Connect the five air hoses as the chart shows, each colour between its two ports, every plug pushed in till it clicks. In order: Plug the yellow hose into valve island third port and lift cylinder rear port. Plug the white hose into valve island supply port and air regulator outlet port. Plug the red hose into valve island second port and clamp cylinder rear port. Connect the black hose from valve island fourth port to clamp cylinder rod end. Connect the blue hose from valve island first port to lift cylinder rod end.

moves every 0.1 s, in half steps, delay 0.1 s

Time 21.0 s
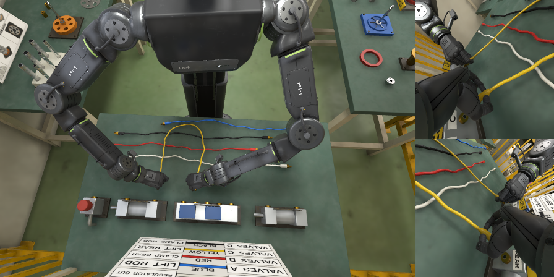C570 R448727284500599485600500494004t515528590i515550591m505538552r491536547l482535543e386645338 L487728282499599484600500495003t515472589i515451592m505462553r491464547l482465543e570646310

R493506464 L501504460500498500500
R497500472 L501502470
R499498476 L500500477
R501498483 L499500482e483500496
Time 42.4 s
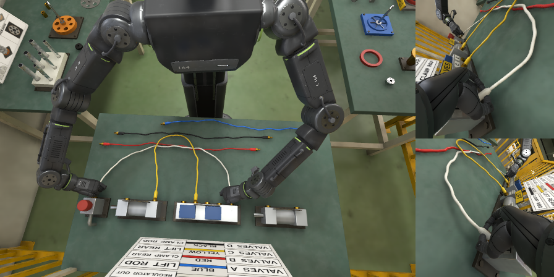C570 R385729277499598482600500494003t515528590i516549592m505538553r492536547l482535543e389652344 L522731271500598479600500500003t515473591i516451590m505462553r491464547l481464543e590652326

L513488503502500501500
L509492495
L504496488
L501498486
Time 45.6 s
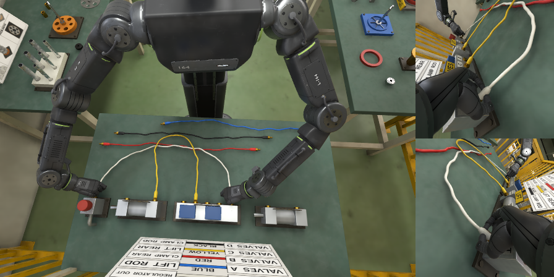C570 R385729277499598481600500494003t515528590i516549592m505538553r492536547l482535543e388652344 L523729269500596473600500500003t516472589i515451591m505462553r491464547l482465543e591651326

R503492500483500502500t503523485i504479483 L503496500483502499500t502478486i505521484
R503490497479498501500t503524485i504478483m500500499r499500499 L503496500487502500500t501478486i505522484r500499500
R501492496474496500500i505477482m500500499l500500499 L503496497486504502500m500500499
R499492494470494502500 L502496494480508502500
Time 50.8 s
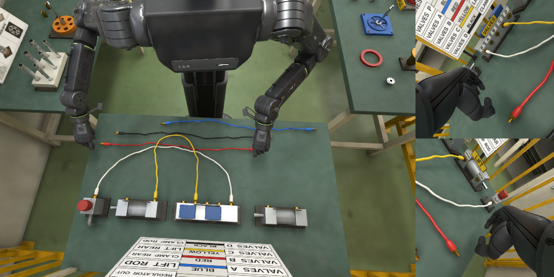C570 R379714325487599493515495401011t514523590i514556592m505537562r492534555l482533550e397641415 L551714317513599493520504598010t515477590i514444591m505464562r491466555l482467550e599659398

R497550523508530493500 L519552531508470506500
R497550516 L514554521
R500538510503506500500 L507540513
L503524505
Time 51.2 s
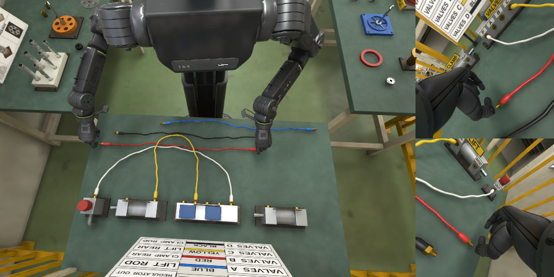C570 R379722330490599499499499400011t514523590i514556592m505537562r492534555l482533550e406650416 L554722323510599499504500600010t515477590i514444591m505464562r491466555l482467550e594660405

hold
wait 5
R500500497 L500500497
hold
hold
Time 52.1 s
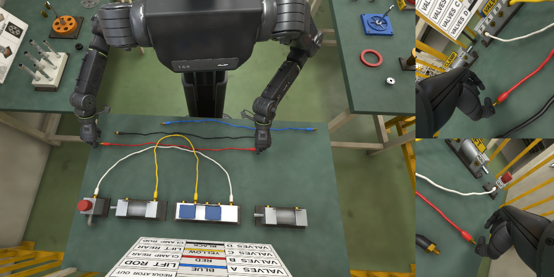C570 R379723330490599500498499400011t514523590i514556592m505537562r492534555l482533550e407650416 L554724323510599499504500600010t515477590i514444591m505464562r491466555l482467550e593660406

hold
L501500498
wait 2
R508522499500502500500 L494520498
R516544500500504500500 L488542498
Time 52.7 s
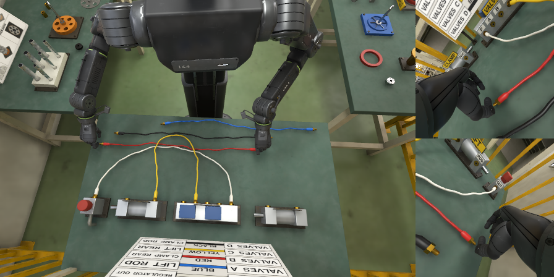C570 R378723330489599500498499400011t514523590i514556592m505537562r492534555l482533550e406651416 L554724323510599499504500600010t515477590i514444591m505464562r491466555l482467550e593661405

R517562501502506501500 L486560499
R514566501 L488566498
R509560502 L493560499
R506550502 L497548500
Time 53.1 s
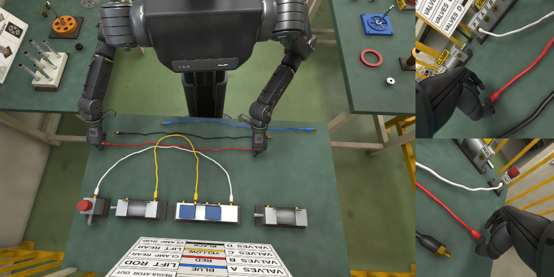C570 R381733330489599500496500400011t514523590i514556592m505537562r492534555l482533550e410655414 L552733322511599499504500600010t515477590i514444591m505464562r491466555l482467550e589664405

R503532500 L500532500500498500500
R503518500
hold
hold
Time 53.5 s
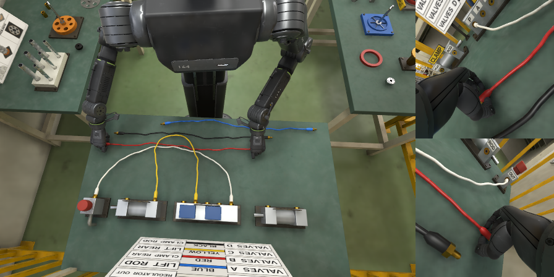C570 R381738330489599500496500400011t514523590i514556592m505537562r492534555l482533550e410657412 L551738322511599499503500600010t515477590i514444591m505464562r491466555l482467550e586666405

R500502500
Rt500504500i500495500 Lt499496501i500505501
R500502500
Lt500496500i501505500
Rt500501500i500499500 Li501506500
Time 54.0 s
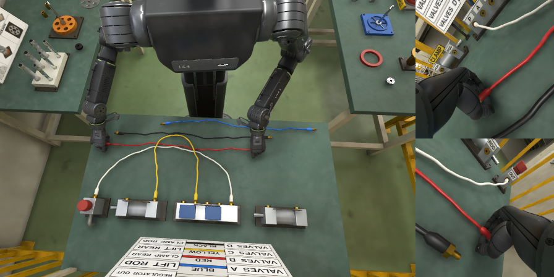C570 R381738330489599500496500400007t514526590i515553591m505537562r492534555l482533550e410658412 L551738322511599499503500600006t514474591i515447592m505464562r491466555l482467550e585666405

Rt500501499i500497499l500500499 Lt500500499i500503498
Rt501504498i501494498m500500497r500500498l500500498 Lt500497498i501505497m500500498r500500498l500500498
Rt501506497i501492497 Lt501493496i502507495m500500497l501500498
Rt501506497r500500498l501500498 Lr500500498
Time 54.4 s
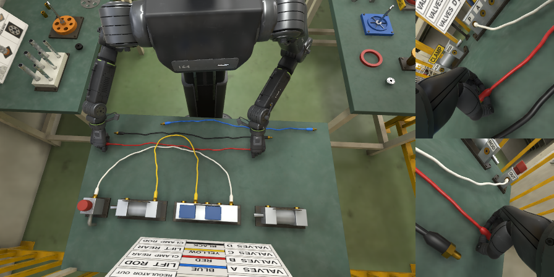C570 R381738330489599500496500400005t514526590i515551591m505537561r492534554l482533549e410658412 L551738322511599500503500600005t514474590i515450591m505464561r491466554l482467549e585666405

Rt501508497i501493497m500500497r500500498l501501498 Lt501492497i501507498m500500497r500500498l501499498
Rr500500498 Lm500500497r500500498
Rm500500497r500500498l500500498 Lt501492497r500500498l500500498
Rt501508497m500500497r500500498l500500498 Lt501491497i501507497m500500497r500500498l500500498
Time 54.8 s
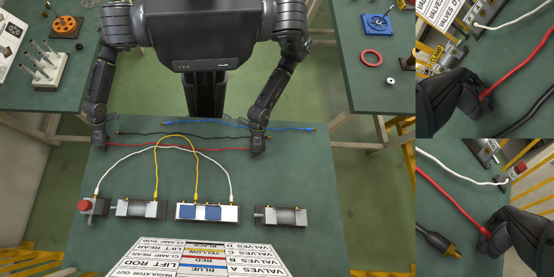C570 R381739330489599500496500400004t515527590i515549591m505537558r492534552l482534547e410658412 L551738322511599500503500600003t515473590i516451591m505464558r491466552l482466547e585666405

Rr500500498
Lt501491496i501508496m500500498r500500498l500500498
Rm500501498r500500498l500500498 Lm500500498r500499498
Le475506516
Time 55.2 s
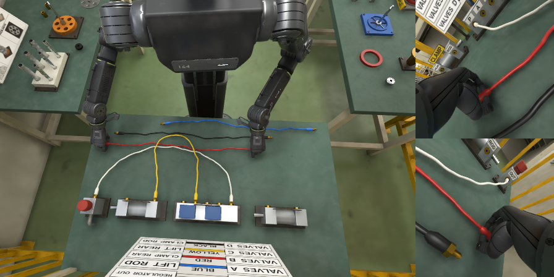C570 R381738330489599500496500400003t515527590i515549591m505537555r492534550l482534545e410658412 L551738322511599499503500600003t515473590i516451591m505463555r492466550l482466545e585666405

Le441510535
Rr500501499l500501499 Lm500499499r500499498l500499499e410514548
Le393514547
R500498500 L502498501e389512542
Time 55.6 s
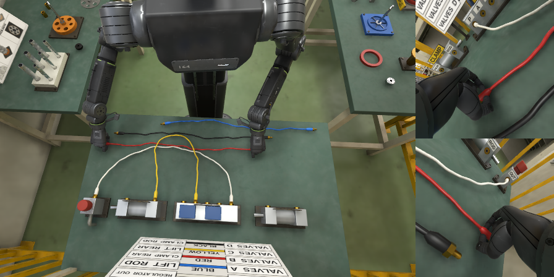C570 R381738330489599501496500400004t515527590i515549591m505538553r492534548l482534543e410658412 L551738322510599500503500600003t514473590i515451591m505463553r492465548l482466543e574668411

R501478506 L502484501e417504533
R502454514r500501499 L500466503e451496525
R506428528500488500500 L501444506
R514412543500472500500e467416553 L501430508
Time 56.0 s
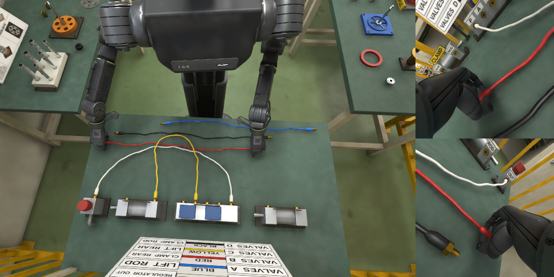C570 R381734331489599501496500400004t515527590i515549591m505538553r492535548l482535543e410654415 L551735323510599500503500600003t515473590i515451591m505462553r492464547l482466543e564668416

R525408551500460500500e476410558 L506424512500506500500
R536412557498454499500e503424559 L513424513500514500500
R546418558497450500500e530442558 L522434510500524500500
R558424555497450500500e557466554 L533446506498532499500
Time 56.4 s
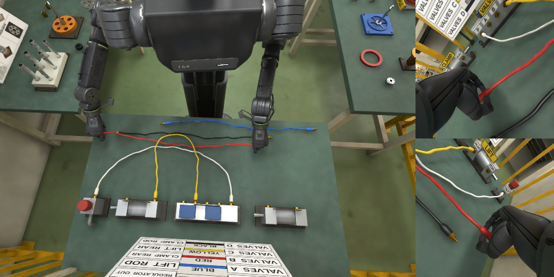C570 R384722339489599499513500401004t515528590i515550591m505538553r492536547l482535543e408644422 L552724324511599499505500600003t515473590i515451591m505462553r492464547l482466543e568665418

R569436545497448500500e567486544 L546454501498536499500
R579450533497448500500e566498533 L555458496498538499500
R586466518499448502500e549504519 L562464493500538500500
R589480505499450502500e530504511 L566468489500538500500
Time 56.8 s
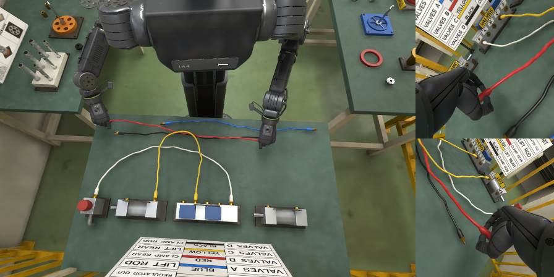C570 R394711346489599494540499408004t515528590i515550591m505538553r492536547l482535543e417640430 L558716325511599496524501597003t515473590i515451591m505462553r492464547l482466543e586657417

R593492493499450502500e510506500 L568474486501538498500
R597502485500450500500e508518493 L568478483500540497500
R601506476498448499500e513534484 L562484481498540499500
R605508469498448499500e505540478 L556488478498538499500
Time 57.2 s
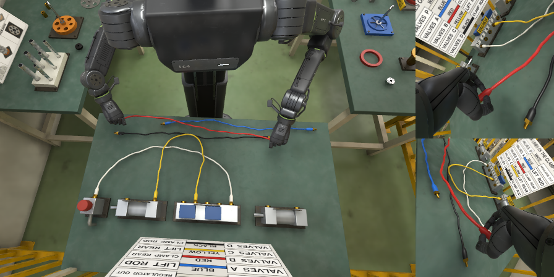C570 R409709346489599490564499423004t515528590i515550591m505538553r492536547l482535543e421641431 L569711324511599494544501590003t515473590i515451591m505462553r492464547l482466543e607643409

R607508463497448500500e491542470 L551494475500538500500
R608508459499450502500e479544462 L547498471500538500500
R608508456499450502500e474548453 L540504466500540500500
R606508455500450500500e471554443 L536506462498538499500
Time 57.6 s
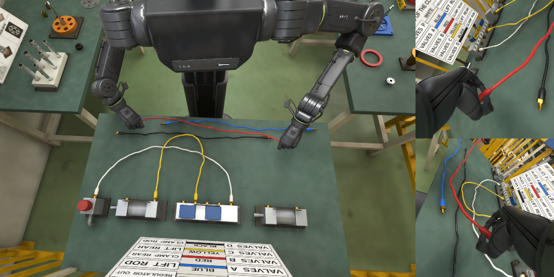C570 R428710340492599486584499446004t515528590i515550591m505538553r492536547l482535543e420649425 L579710319509599490565501576003t515473590i515451591m505462553r492464547l482466543e624622388

R595508459500454500500e468552441 L536508465500534497500e523440395
R580508464498460499500e462544439 L535506466498528496500
R569508468498464499500e467540440 L529504470498524496500
R573508464498462499500 L524506468498528499500e495530496
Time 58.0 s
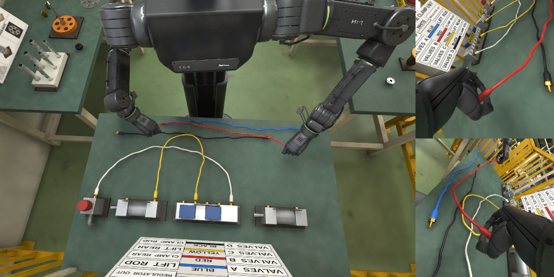C570 R442712334495599485594500466004t515528590i515550591m505538553r492536547l482535543e416655418 L583712314508599489577501564003t515473590i515451591m505462553r492464547l482466543e627615376

R585510455497458500500e464552404 L520510462500532500500
R598514443499462502500e468560387 L518514455499538502500
R608516436500472500500e481562377 L515516450499540502500
R616518426500484500500e502562370 L510516449497540500500
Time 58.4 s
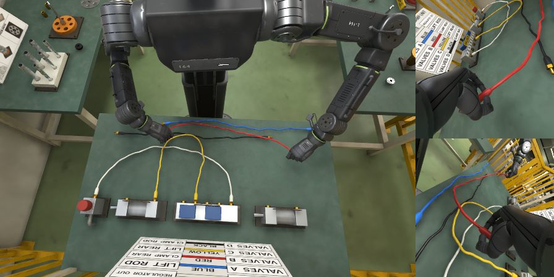C570 R458714326498598483599500489004t515528590i515550591m505538553r492536547l482535543e411666400 L588714307507599487588500548003t515473590i515451591m505462553r492464547l482466543e624626377

R621520423e531564376 L507518449497540500500
R622520419e562562385 L503518448498538499500
R622518419e575556391 L500520449498538499500
R618518415 L497520449498538499500
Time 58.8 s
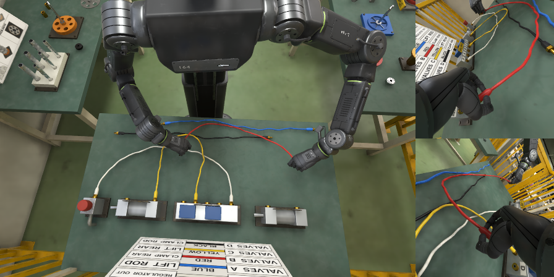C570 R477717313498599483600501494004t515528590i515550591m505538553r492536547l482535543e418676381 L589717299504599485596501527003t515473590i515451591m505462553r492464547l482466543e619640372

R613520411 L493520451498540499500
R603520411e575522391 L491520451498540499500
R593520413e556510389 L488520452497538497500
R572520424t500508496i501493498e533498396 L490518456498530499500
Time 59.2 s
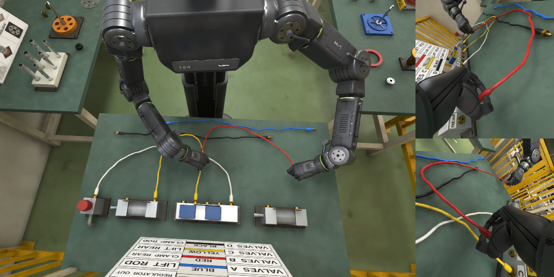C570 R493721301498599483600501494004t515528590i515550591m505538553r492536547l482535543e428681368 L589720291501599484600501508003t515472590i515451591m505462553r492464547l482466543e615647365

R550522438e524494416 L492518462500518497500
R527516457 L493514474
R513510477
hold
